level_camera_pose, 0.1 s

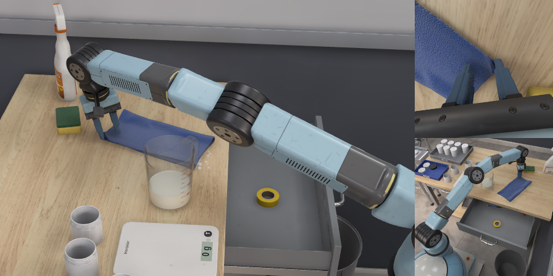R -245 1062 1541, 16 98 10, -93 18 -33, 34. Camera 1990, 1 57 82, 100 -2 0
R439766635516598510407518467034

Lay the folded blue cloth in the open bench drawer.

R438764635
